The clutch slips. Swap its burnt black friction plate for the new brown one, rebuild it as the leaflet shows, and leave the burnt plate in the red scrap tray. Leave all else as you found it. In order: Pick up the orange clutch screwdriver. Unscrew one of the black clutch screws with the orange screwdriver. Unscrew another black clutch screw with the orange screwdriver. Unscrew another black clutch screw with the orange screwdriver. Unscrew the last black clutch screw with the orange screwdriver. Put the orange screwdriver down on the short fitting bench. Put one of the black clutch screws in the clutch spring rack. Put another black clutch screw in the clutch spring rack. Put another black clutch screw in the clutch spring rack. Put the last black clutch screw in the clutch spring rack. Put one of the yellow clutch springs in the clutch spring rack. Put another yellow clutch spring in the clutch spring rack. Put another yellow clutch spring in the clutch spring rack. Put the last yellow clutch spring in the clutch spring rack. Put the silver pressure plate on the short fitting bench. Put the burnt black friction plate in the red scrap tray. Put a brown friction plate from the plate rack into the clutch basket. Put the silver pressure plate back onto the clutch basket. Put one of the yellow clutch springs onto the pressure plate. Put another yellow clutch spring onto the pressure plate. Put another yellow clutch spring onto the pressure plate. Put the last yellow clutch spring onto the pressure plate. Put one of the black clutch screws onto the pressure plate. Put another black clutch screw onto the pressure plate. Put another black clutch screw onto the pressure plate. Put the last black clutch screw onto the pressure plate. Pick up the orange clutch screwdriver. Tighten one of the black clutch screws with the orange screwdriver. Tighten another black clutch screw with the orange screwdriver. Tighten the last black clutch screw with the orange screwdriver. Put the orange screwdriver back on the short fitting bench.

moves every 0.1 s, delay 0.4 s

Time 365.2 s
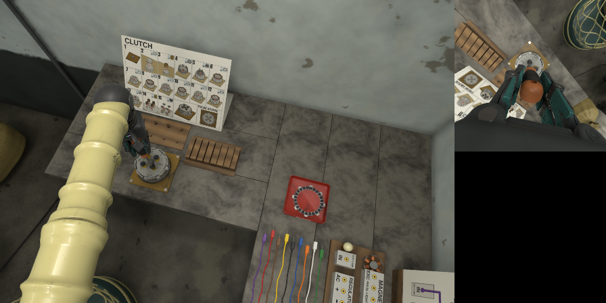C567 R434701342497600499401497485031e439612226

R501503498499559500500
R500503498499559499500e452487512
R499503498498560499500
R499503499498559499500
R499502499498558499500e448497519
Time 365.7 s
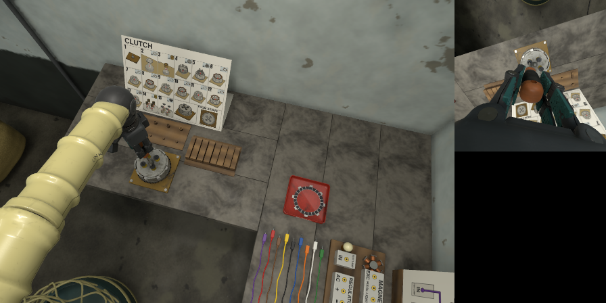C567 R434701341497600502441497581031e419602229

R499499499499540499500
R499494500499515499500
R500493500499485500500
R499495502499458500500
R500499502500445500500
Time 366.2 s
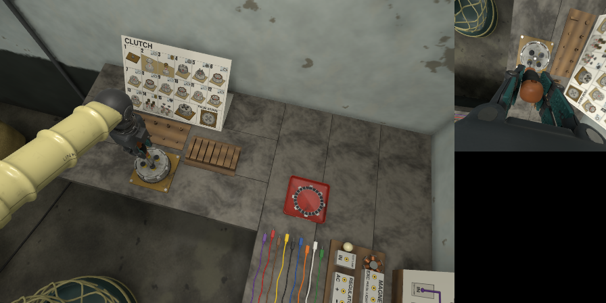C567 R434701341499600503541498591031e394597236

R501500502501443500500e550507486
R499500501501442501500
R500499501500442501500
R500500502500443500500e544516493
R499501502500443500500
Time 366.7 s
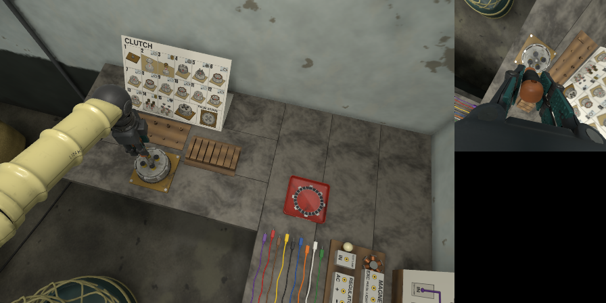C567 R434699341499600501486499599031e401598233

R498500501500442500500
R498499500500442501500e538520495
R498499500500442501500
R499500500500442500500
R498500500501442500500e531522499
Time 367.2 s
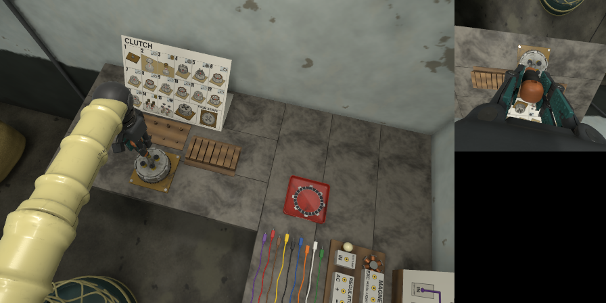C567 R433699342498600499406498533031e426605228

R497500500500442501500
R499500499500442500500
R499500500500443500500e524521499
R498499499500443500500
R500500499500444500500
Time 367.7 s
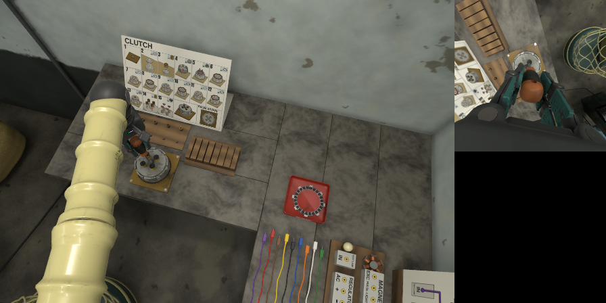C567 R433699342499600498427498432031e444616226

R500500499500444501500e521521499
R499500499500445501500
R499500499500445500500e518520500
R500499499500445500500
R500502498500457500500
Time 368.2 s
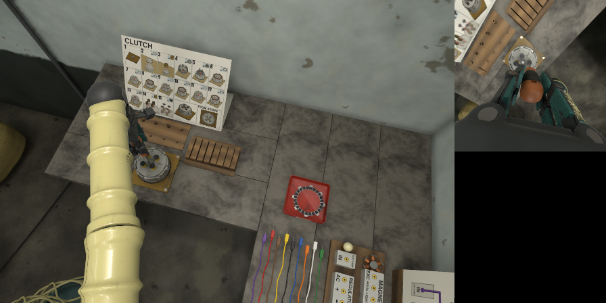C567 R433699342502600498525498403031e456627226

R501507498500479500500
R500507498
hold
hold
hold
